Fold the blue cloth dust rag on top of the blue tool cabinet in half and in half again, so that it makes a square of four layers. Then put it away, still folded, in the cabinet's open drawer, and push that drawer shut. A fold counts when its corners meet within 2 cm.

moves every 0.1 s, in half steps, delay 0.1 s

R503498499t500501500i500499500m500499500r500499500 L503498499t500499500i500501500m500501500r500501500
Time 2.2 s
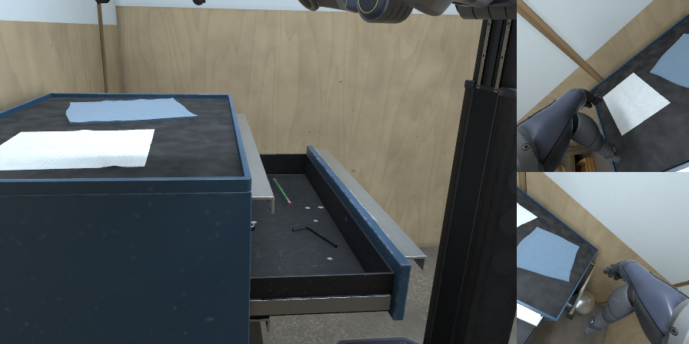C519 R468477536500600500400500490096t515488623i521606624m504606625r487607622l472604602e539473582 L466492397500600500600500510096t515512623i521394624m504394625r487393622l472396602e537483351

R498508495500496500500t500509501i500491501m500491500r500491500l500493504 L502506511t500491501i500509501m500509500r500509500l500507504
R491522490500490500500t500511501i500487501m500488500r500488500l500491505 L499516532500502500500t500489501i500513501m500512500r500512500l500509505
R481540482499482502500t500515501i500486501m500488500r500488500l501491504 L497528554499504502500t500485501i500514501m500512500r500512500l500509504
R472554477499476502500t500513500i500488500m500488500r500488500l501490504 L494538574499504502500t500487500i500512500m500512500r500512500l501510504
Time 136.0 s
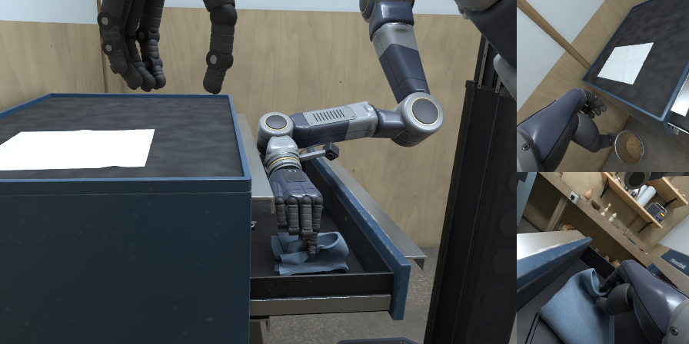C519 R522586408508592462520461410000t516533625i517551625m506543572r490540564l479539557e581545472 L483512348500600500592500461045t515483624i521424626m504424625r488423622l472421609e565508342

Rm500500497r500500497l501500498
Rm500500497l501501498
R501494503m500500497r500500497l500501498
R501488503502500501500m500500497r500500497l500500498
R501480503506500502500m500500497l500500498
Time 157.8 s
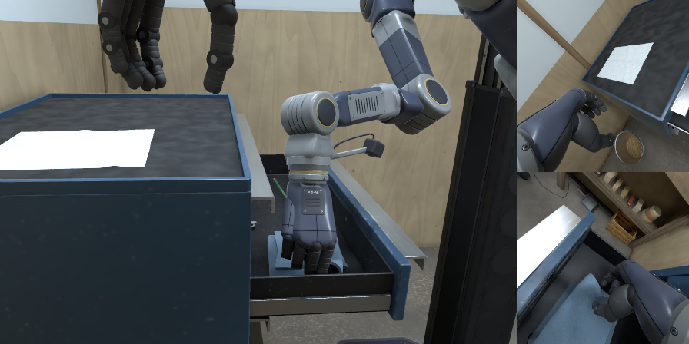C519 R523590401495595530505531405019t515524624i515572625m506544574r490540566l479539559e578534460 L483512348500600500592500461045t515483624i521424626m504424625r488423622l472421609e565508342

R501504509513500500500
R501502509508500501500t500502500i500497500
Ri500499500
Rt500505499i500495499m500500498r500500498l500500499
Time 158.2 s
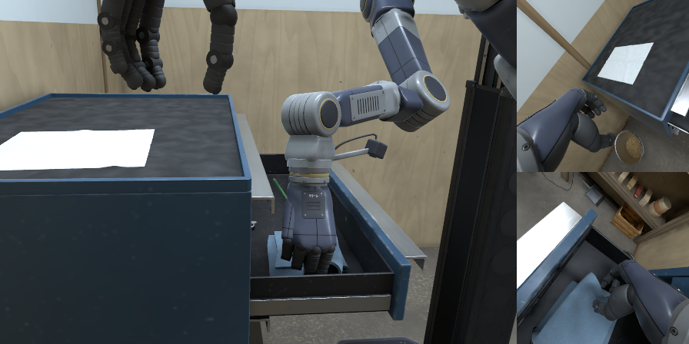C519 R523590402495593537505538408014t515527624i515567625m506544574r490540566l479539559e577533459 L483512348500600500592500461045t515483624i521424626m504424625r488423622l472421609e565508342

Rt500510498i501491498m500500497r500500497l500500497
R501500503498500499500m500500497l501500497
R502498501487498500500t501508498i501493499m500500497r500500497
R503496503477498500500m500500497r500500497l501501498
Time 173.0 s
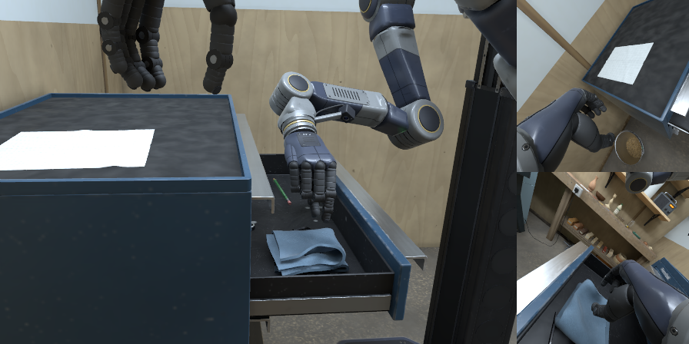C519 R528574416505597476518476405023t515521625i515573626m507544574r490540566l479539560e585549481 L483512348500600500592500461045t515483624i521424626m504424625r488423622l472421609e565508342

R518520458523504508500t500502500i500498500m500499500
R514524469519504507500t500503499i500496499
R510528478515502506500t499500500i500501500
R507528488509500503500
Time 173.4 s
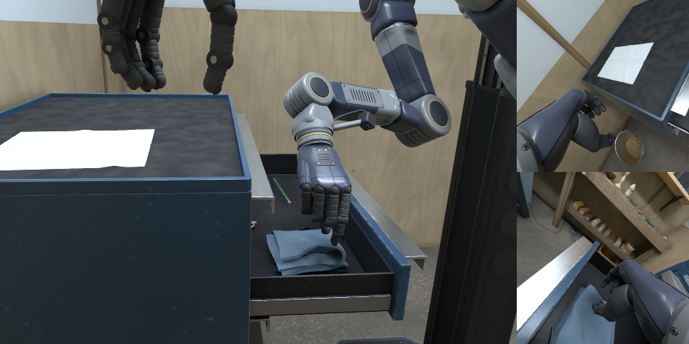C519 R531580407499600494516494401016t515525624i515568625m507543574r490540566l479539560e587546476 L483512348500600500592500461045t515483624i521424626m504424625r488423622l472421609e565508342

R506524496506500502500
R504518500504500501500
R502510501502500501500
R502504501
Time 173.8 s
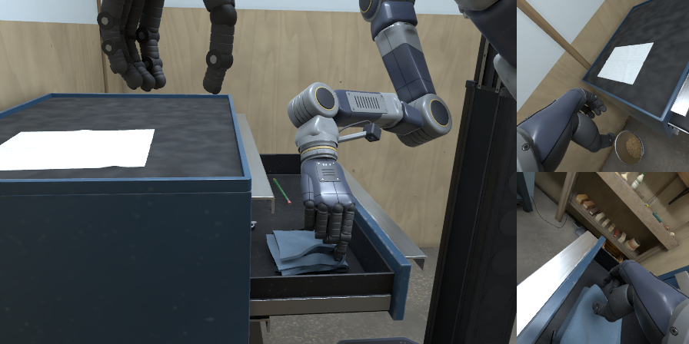C519 R531584406498600497516497401018t515524624i515570625m507543574r490540566l479539560e587546476 L483512348500600500592500461045t515483624i521424626m504424625r488423622l472421609e565508342

hold
hold
hold
R500500504506500500500t501504500i500496500
R500502504512500502500
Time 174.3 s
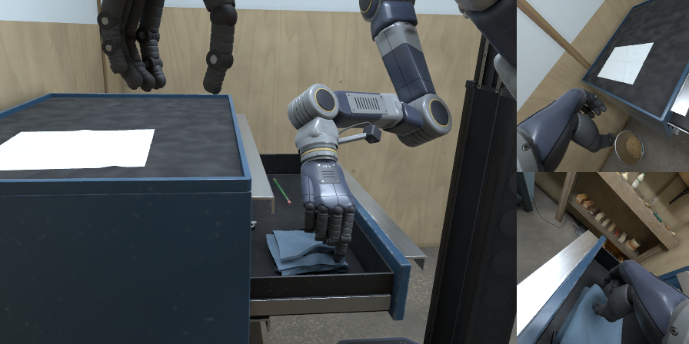C519 R531585406499600497516497401018t515524624i515570625m507543574r490540566l479539560e587546476 L483512348500600500592500461045t515483624i521424626m504424625r488423622l472421609e565508342

R501500503512502502500t500504500i500496500
R503498503508500503500t500503500i500496500
R502498505504500501500t500503500i500496500
R502498505t500503500i500496500
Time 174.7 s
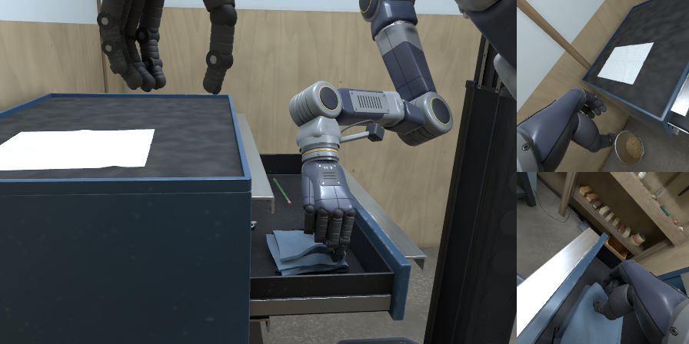C519 R531585407497600505516505401011t515528624i515566625m507543574r490540566l479539560e586544474 L483512348500600500592500461045t515483624i521424626m504424625r488423622l472421609e565508342

R500496506496500499500t500503500i500495500
R500494506492500499500t499503500i500495500
R501496509487500500500t500503500i501495500
R501496509485500499500t500503500i501495500
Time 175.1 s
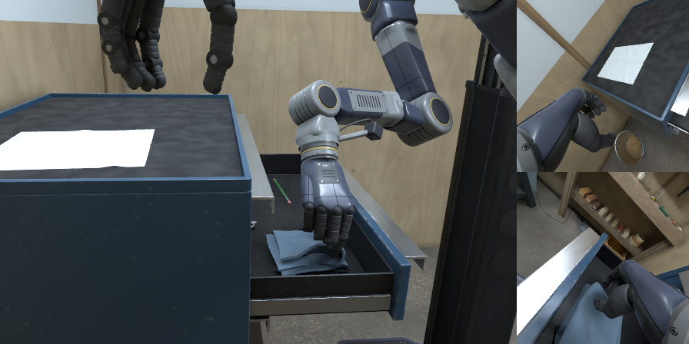C519 R531584408498600503515503401005t515531624i516560625m507543574r490540566l479539560e587545475 L483512348500600500592500461045t515483624i521424626m504424625r488423622l472421609e565508342

R499496508486500497500t500504500i501495500
R500496506488500498500i500495500
Rt500504500i500495500
Rt500504500i501495499
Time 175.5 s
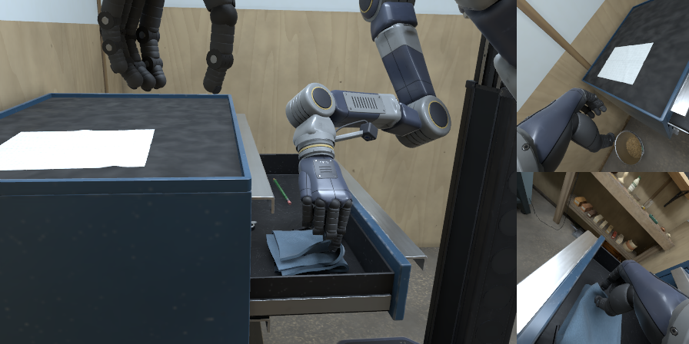C519 R531584409499600493515493401000t515535624i516554626m507543574r490540566l479539560e587547478 L483512348500600500592500461045t515483624i521424626m504424625r488423622l472421609e565508342

R502494501502500501500t500505500i501494498
R503486503504500501500t500506500i501494498
R503482503506500500500t500503500i500496499e495498492
R503480503508500501500t501507498i501494498m500501499
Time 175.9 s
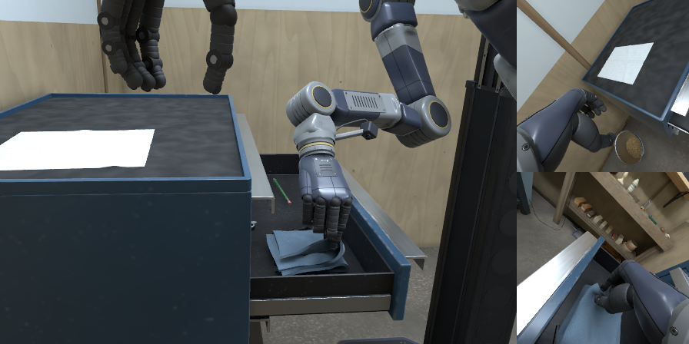C519 R531582409499600493515494401000t515536625i516553626m507543574r490540566l479539560e588547478 L483512348500600500592500461045t515483624i521424626m504424625r488423622l472421609e565508342

R503482503508500501500t501512496i502488496m500500497r500500498l500500498
R503486503506500500500t502516495i503485495r500500497
R503492503504500501500m500500497l501500497
Rm500500497r500500497l501501497
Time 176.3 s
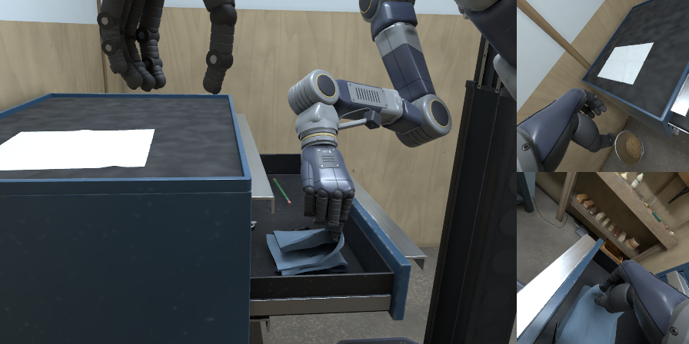C519 R531579410498600499515499401000t515536625i517552626m507543572r490540564l479539558e587546475 L483512348500600500592500461045t515483624i521424626m504424625r488423622l472421609e565508342

Rm500500497r500500497
Rm500500497l500500498
Rt500515495m500500497r500500497l500500498
Rm500500497l500500498
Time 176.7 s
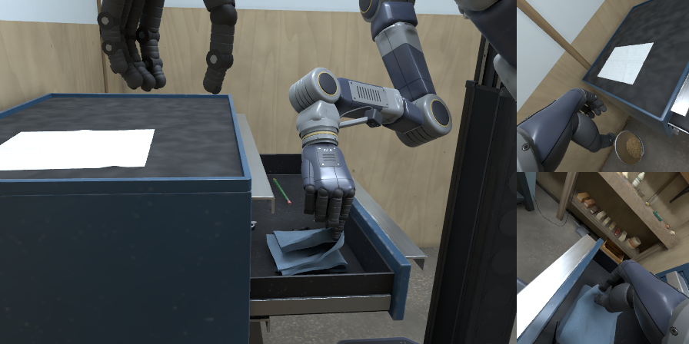C519 R531579410498600500515500401000t516537625i519552626m507543568r490540560l479540555e587546475 L483512348500600500592500461045t515483624i521424626m504424625r488423622l472421609e565508342

Rm500500497r500501497l500501498
Rm500500497l500501498
Rm500501498r500501498l500501498
Rm500501498r500501498
Rl500501499
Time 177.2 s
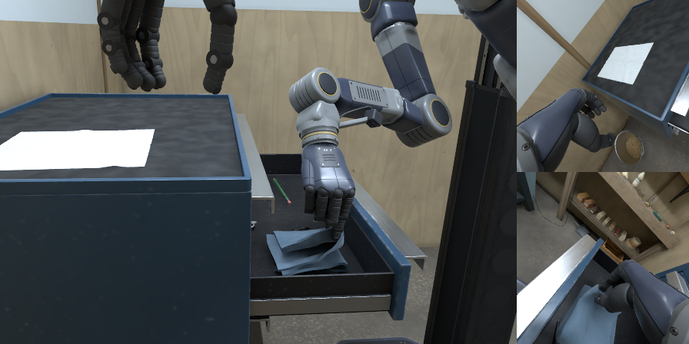C519 R531579410498600500515500401000t516537625i519552626m507544564r490541557l478541552e587546475 L483512348500600500592500461045t515483624i521424626m504424625r488423622l472421609e565508342

Rm500501499r499501499
Rr499502499
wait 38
R501504498502498501500
R502508494504496501500
R503512492506496502500
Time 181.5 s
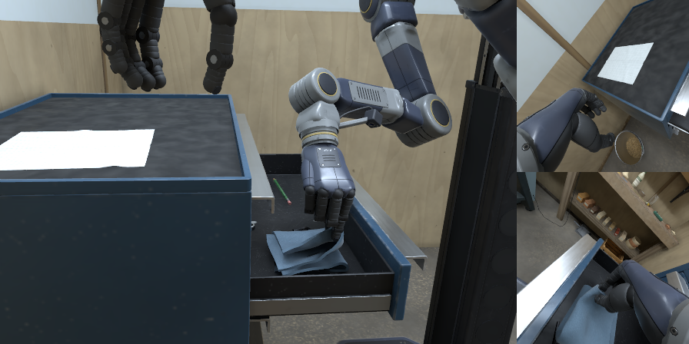C519 R531579409498600500516501401000t515537625i519552626m507545563r490543556l478542551e587546475 L483512348500600500592500461045t515483624i521424626m504424625r488423622l472421609e565508342

R503514492506496500500
R503516492506494500500
R501516492506494502500
R500516494506498502500
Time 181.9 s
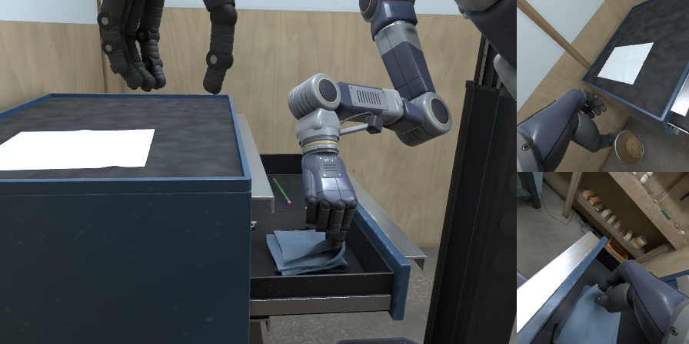C519 R531583407497600506520506402000t515537625i519552626m507545563r490543556l478542551e585544473 L483512348500600500592500461045t515483624i521424626m504424625r488423622l472421609e565508342

R501514496506498502500
R503510499
R503506499
R502504501
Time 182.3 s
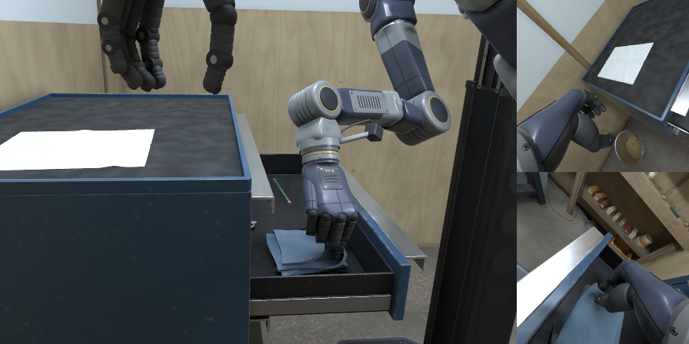C519 R531586406496600509521510403000t515537625i519552626m507545563r490543556l478542551e585544472 L483512348500600500592500461045t515483624i521424626m504424625r488423622l472421609e565508342

hold
hold
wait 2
R502498501502500501500
R503498499t501506497i499495498m500499503r500499502l500499501
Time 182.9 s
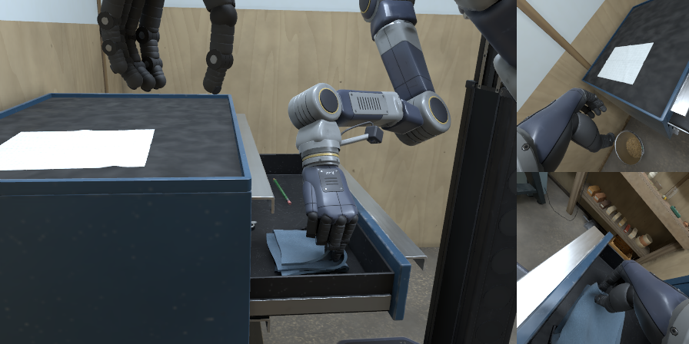C519 R531586406496600509521509403000t515537625i519552626m507545563r490543556l478542551e584544472 L483512348500600500592500461045t515483624i521424626m504424625r488423622l472421609e565508342

R503498499498500499500t500491499i497512500m500498507r500498506l501499503
R501498498494500500500t500481500i496523500m500499507r500499506l501498507
R501498498490500498500t501479500i497526499m500500506r500498508l501499504
R503498497490500498500t500485500i498517499m500500506
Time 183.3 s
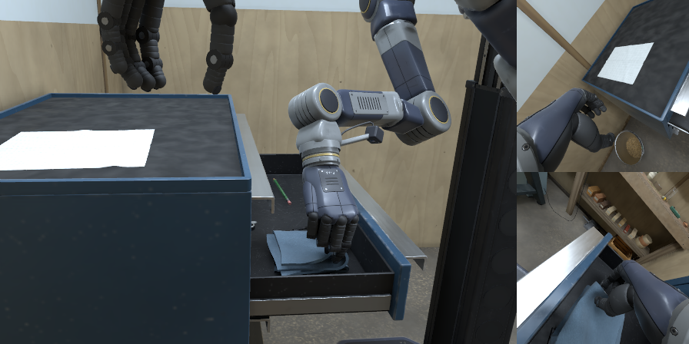C519 R531586405496600507521507403014t515526625i516567626m507543569r490541561l479540556e585544472 L483512348500600500592500461045t515483624i521424626m504424625r488423622l472421609e565508342

R503498497490500498500t500494499m500499504l500500502
R503498497492500497500i500501500m500500503
R503498497492500497500
R503498497494500500500l500500501
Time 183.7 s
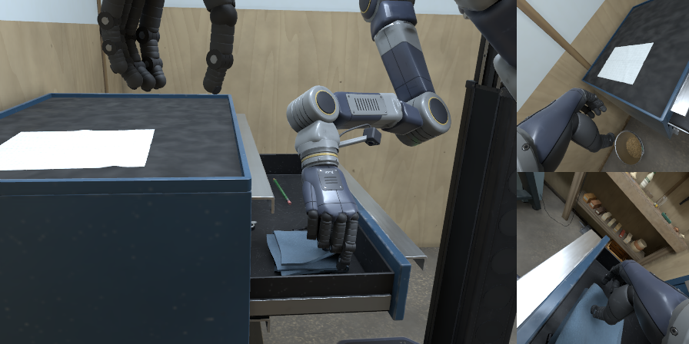C519 R532586404498600501521501402029t515516624i515578625m507543574r490540566l478540558e585544473 L483512348500600500592500461045t515483624i521424626m504424625r488423622l472421609e565508342

R503498497494498500500
R503494497494498498500
R502482501492500497500l501499501
R502468505489500496500
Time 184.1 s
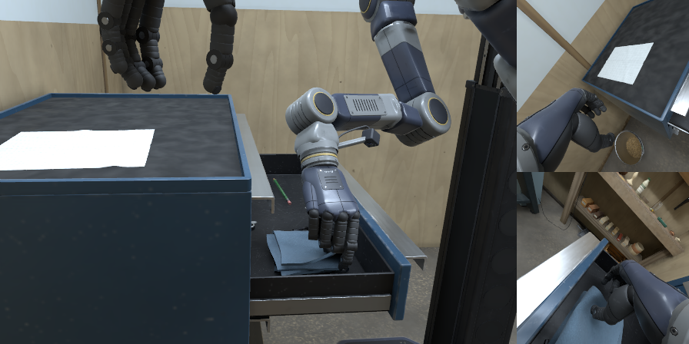C519 R532585403499600495522496403029t515516624i515577625m507544575r490540566l478540559e585544473 L483512348500600500592500461045t515483624i521424626m504424625r488423622l472421609e565508342

R501454520481500493500
R500448534475502493500
R496454550475504493500e506520536
R496462558477504494500
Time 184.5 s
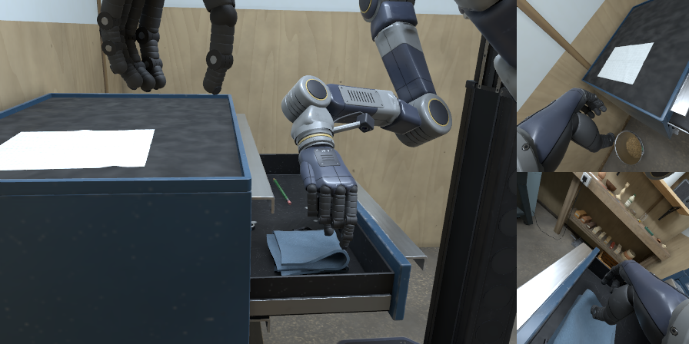C519 R532576406503598483521483404029t515516624i515577625m507544575r490540566l479539559e587546475 L483512348500600500592500461045t515483624i521424626m504424625r488423622l472421609e565508342

R495470560479504494500
R497476554481502495500
R497482542484502496500
R500488530490502498500
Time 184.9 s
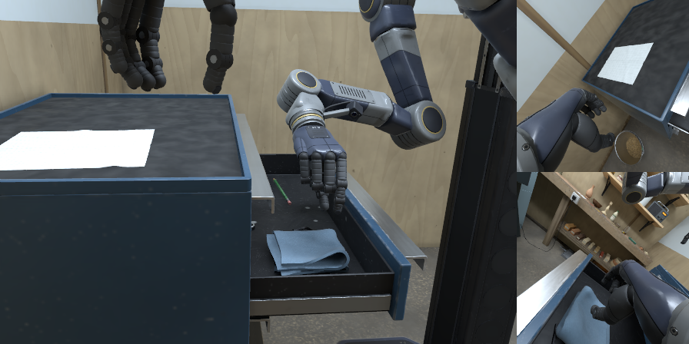C519 R531569417506594467517466408029t515516624i515577625m507544575r490540566l479539559e588550485 L483512348500600500592500461045t515483624i521424626m504424625r488423622l472421609e565508342

R500494517
R502498507498500499500
hold
R502500501
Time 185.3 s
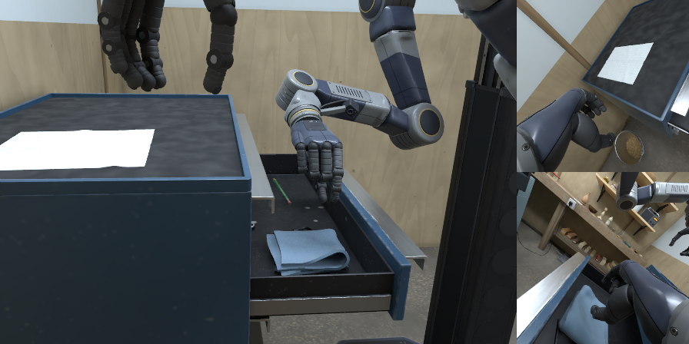C519 R531567421506592462516461409029t515516624i515577625m507544575r490540566l479539559e588551488 L483512348500600500592500461045t515483624i521424626m504424625r488423622l472421609e565508342

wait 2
Rt500499501i500501501
Rt500494501i501508501m499501511r500499505l500500501
Rt500484501i503518501m498509531r499502527l501498514
Rt500477499i505521499m498538547r497529551l499509538
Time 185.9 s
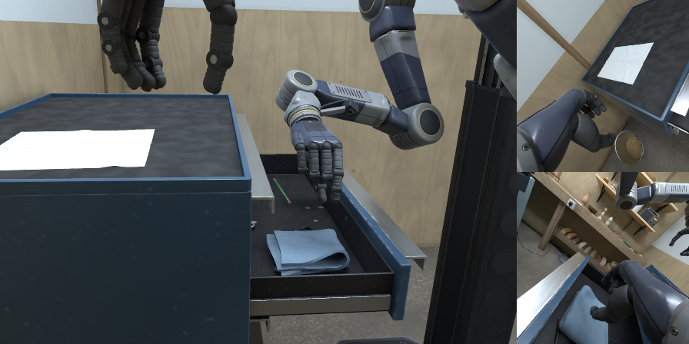C519 R531568421507592462516461409035t515513625i515582626m506543581r490539569l479539560e588551487 L483512348500600500592500461045t515483624i521424626m504424625r488423622l472421609e565508342

Rt500478498i505520498m498559539r497557550l493541547
Rm499553520r499557529l491562530
Rm500526503r500538506l494552507
Rm500510499r501519498l499527494
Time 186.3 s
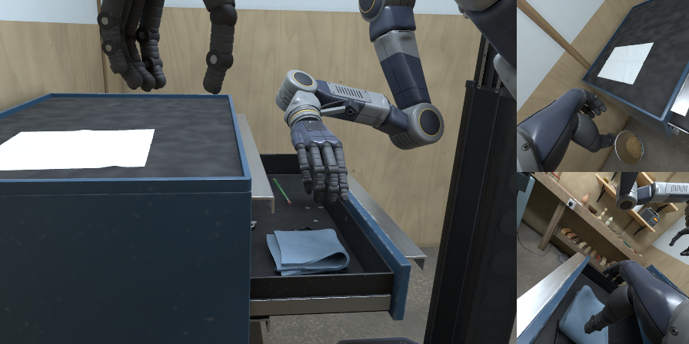C519 R531568421507592462516461409096t515489623i521605624m504601626r487593624l472586610e588551487 L483512348500600500592500461045t515483624i521424626m504424625r488423622l472421609e565508342

Rr500511498l501511495
R506494507501498498500t500508501i500488501m500494499r500493499l500491503
R517486513503496497500t500511501i500484501m500489499l500488504
R530478522504494495500t500515501m500488500r500488500l500488503
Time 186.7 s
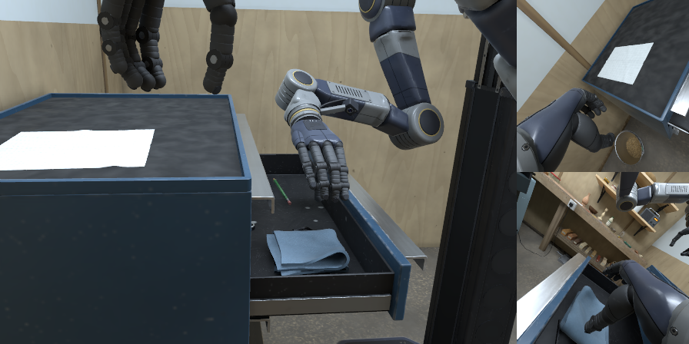C519 R532566422508593463517462409087t515495624i521595626m504598625r488597622l473589609e588551487 L483512348500600500592500461045t515483624i521424626m504424625r488423622l472421609e565508342

R542470530505490493500t500513500i500489500m500487500r500488500l500497500
R555470535507488492500t500512500i500495500m500488500r500488500l499502499
R567478538508488490500t500506500i500495500m500494500r500495500l499503498
R576490537508486490500t500505500i500496500m500495500r500496500l499504498
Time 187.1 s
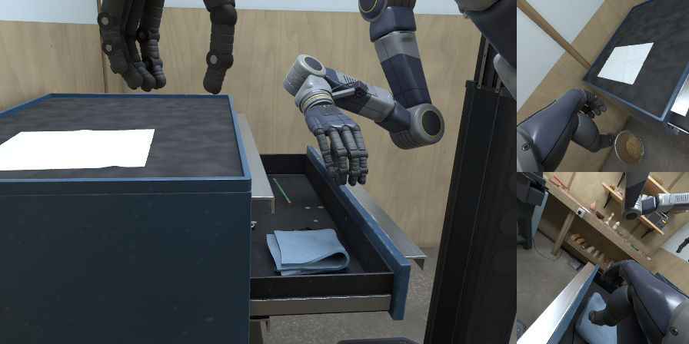C519 R541561428515593468521465409062t515508624i521585625m504585625r488584622l473582611e590552490 L483512348500600500592500461045t515483624i521424626m504424625r488423622l472421609e565508342

R579500534507484492500t500503500i500497500m500499500l499502498e533502538
R583506531507486492500m500497500l499505498e546494530
R584508531507486492500t500503500i500498500m500499500l499501498e558484522
R583516531507486494500t500500501i501500500m500500501e555484531
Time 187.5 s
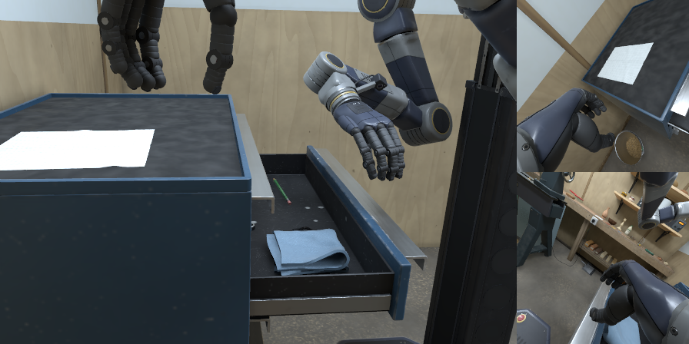C519 R559561435524594474529468410056t515512624i521582625m504583625r488582622l473585610e598552498 L483512348500600500592500461045t515483624i521424626m504424625r488423622l472421609e565508342

R575530528507486494500t500499500m500499500l500499500e550482538
R556550521506490496500t500499500
R532570512503494497500m500499500
R515576506i499500500
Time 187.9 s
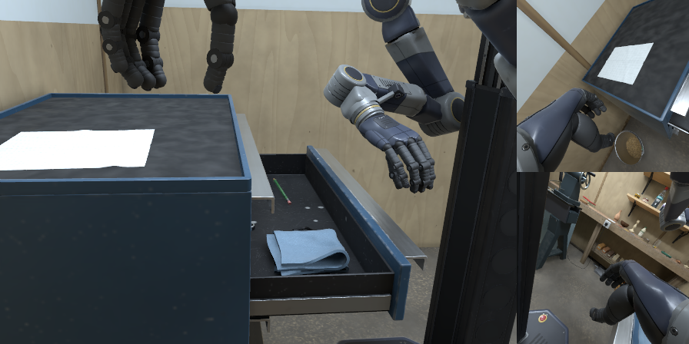C519 R573570440529594480535470411055t515511625i522582625m504582625r488582622l472585609e610547505 L483512348500600500592500461045t515483624i521424626m504424625r488423622l472421609e565508342

R506568502
R504554501
R503540503
R503524503
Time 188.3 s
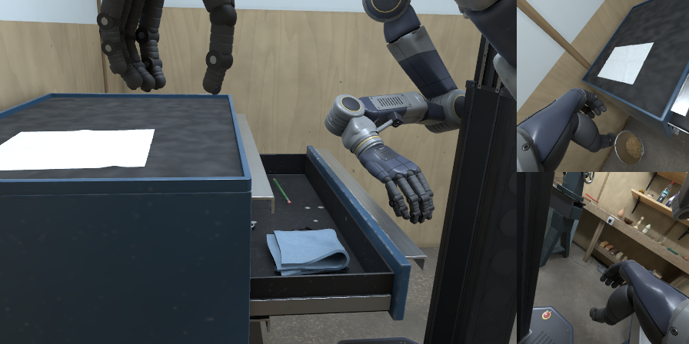C519 R574584440530593481536470411055t515512625i521582625m504582626r488582622l472584609e613546507 L483512348500600500592500461045t515483624i521424626m504424625r488423622l472421609e565508342

Re505496493
hold
hold
hold
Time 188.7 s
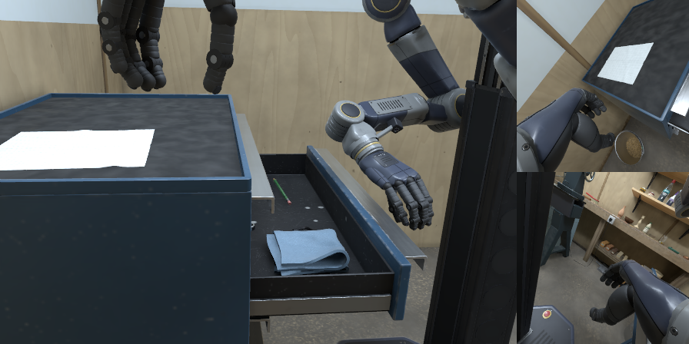C519 R574586440530594481536471411055t515512625i521582625m504582626r488582622l472584609e614545506 L483512348500600500592500461045t515483624i521424626m504424625r488423622l472421609e565508342

hold
R491500501t500504500i500496500m500495500r500496500l500496500
R478500501t500512500i500488500m500488500r500488500l500488500
R463500497i500488500m500487500r500488500
R453500495499504502500t500511500i500488500m500488500r500488500l500489500
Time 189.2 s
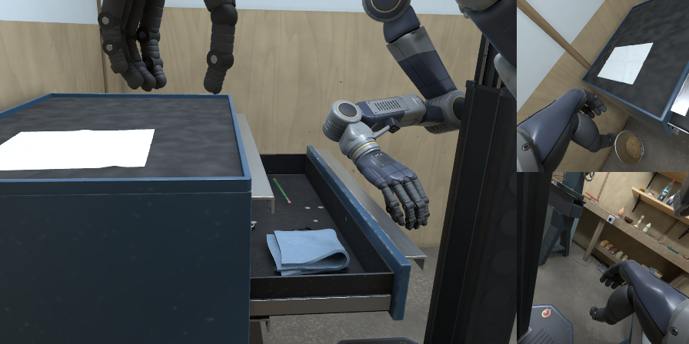C519 R572586440529594481536471411047t515515625i521578625m504577626r488578622l472580609e612547506 L483512348500600500592500461045t515483624i521424626m504424625r488423622l472421609e565508342

R448500496498510506500t500509500i500495500m500494500r500494500l500495500
R439502497500520513500t500504500i500495500m500496500r500495500l498495500
R437502498501528515500t500504500l497495500
R436500500499532519500t500503499i500496499m500498499e516490485
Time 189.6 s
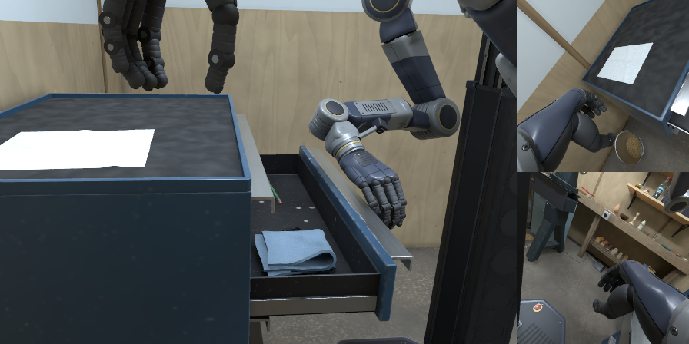C519 R561586438524595479532472410024t515527625i521567625m504566626r488567622l475571609e605551506 L484512348500600500592500461045t515483624i521424626m504424625r488423622l472421609e565508342

R436500500499534519500t501508498i500495499m500497499e520488482
R437500498499534519500t500501500i500499500m500500499e516490485
R435498497499534521500m500501500l496498500e513490488
R432498498501534522500l495498500e512492492
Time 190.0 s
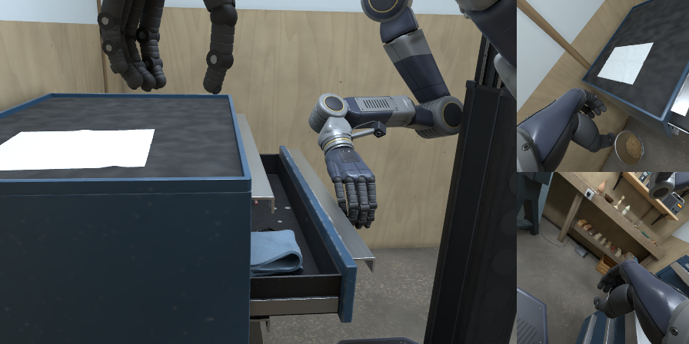C519 R548586437505597475515475404015t516533623i521562625m504563625r488565622l476568609e607549503 L483512348500600500592500461045t515483624i521424626m504424625r488423622l472421609e565508342

R434500499501534520500l495498500e506498507
R437500498499534519500l495498500e503502510
R439500499498528516500l495499501
R439498499499522515500
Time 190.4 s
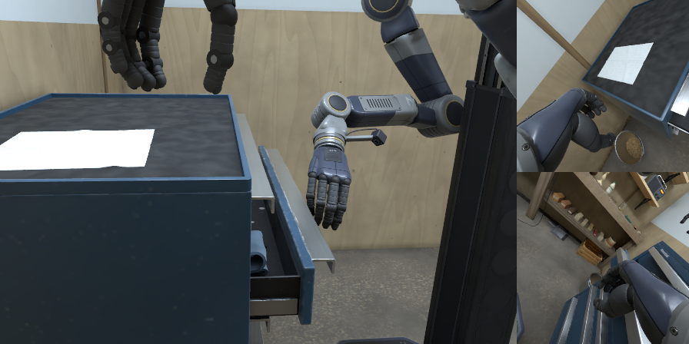C519 R534586436485596477496476403019t515530625i521564625m504564625r488565622l475566609e608548504 L483512348500600500592500461045t515483624i521424626m504424625r488423622l472421609e565508342

R439498497l494500501
R443498498499506504500l494500500
R452498502l494501500
R465498502e461514507
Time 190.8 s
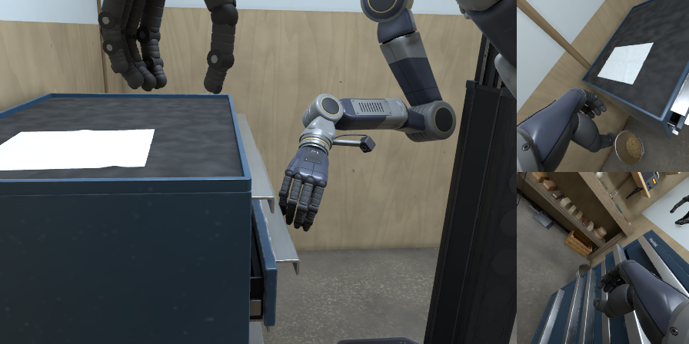C519 R521586434477595478489475404019t515530625i521564625m504564625r488565622l473565610e601553505 L483512348500600500592500461045t515483624i521424626m504424625r488423622l472421609e565508342

R478498502l495501500
R487498501
Rl501500500
Rl503500500
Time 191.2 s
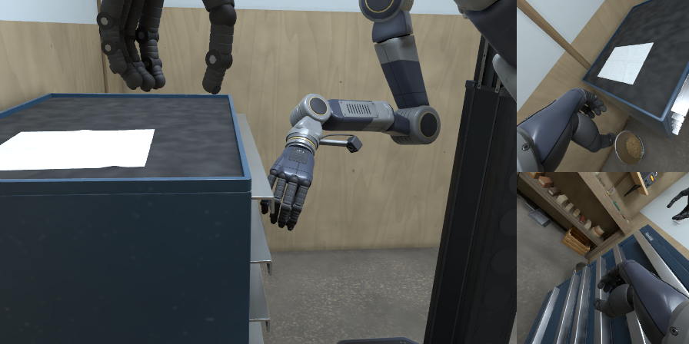C519 R515586435477595478488475404019t515530625i521564625m504564625r488565622l468566609e594555507 L483512348500600500592500461045t515483624i521424626m504424625r488423622l472421609e565508342

Rl504500500
R501498503500500500500l503500500
hold
hold
